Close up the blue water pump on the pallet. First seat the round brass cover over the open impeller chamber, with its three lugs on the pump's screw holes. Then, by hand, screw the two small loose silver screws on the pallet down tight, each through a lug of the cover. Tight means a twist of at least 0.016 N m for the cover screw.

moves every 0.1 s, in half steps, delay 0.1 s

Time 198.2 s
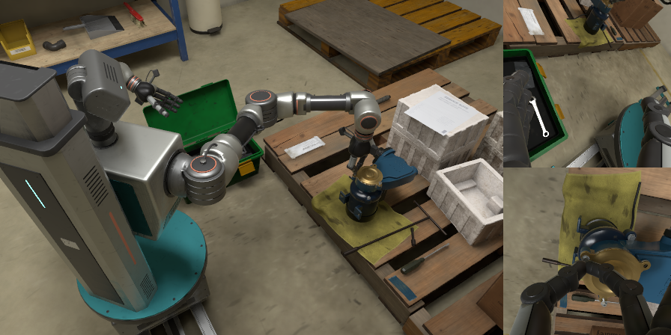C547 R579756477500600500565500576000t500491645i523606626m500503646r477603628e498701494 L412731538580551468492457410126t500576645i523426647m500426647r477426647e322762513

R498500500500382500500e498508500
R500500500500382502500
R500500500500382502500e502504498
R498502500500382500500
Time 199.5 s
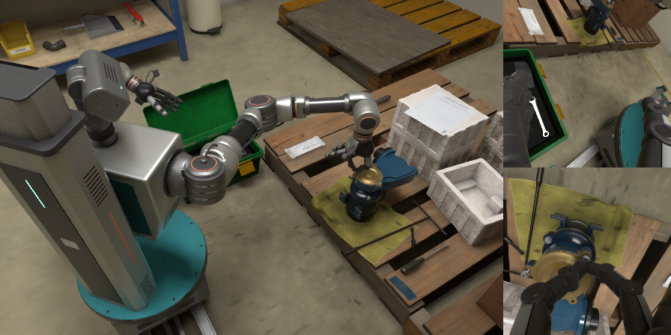C547 R578758477500600499426501568000t500491645i523606626m500503646r477603628e497706494 L412731538580551468492457410126t500576645i523426647m500426647r477426647e322762513

R500512500500594500500
R502512500500614500500
R502512500500618500500
R502512500500620500500
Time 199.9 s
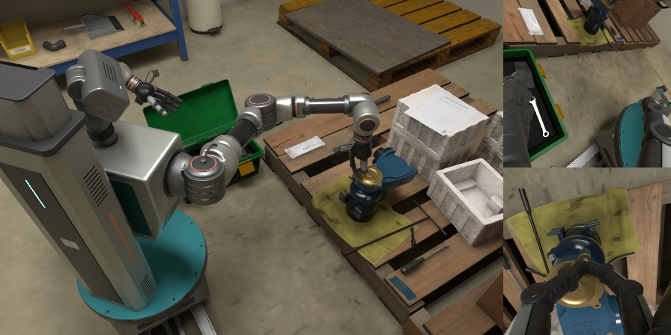C547 R579759477500600499475501597000t500491645i523606626m500503645r477603628e497704494 L412731538580551468492457410126t500576645i523426647m500426647r477426647e322762513

R502510498500620500500e502490500
R502510498500620500500e504486501
R500512498500620500500
R500512500500618500500
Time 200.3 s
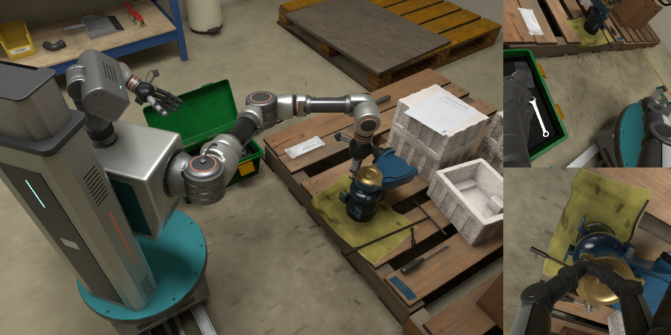C547 R579759477500600499560500580000t500491645i523606626m500503645r477603628e498702494 L412731538580551468492457410126t500576645i523426647m500426647r477426647e322762513

R500510500500618500500
R500510498500618500500e500496500
R500512498500620498500e498494502
R498512498500620498500e498496502
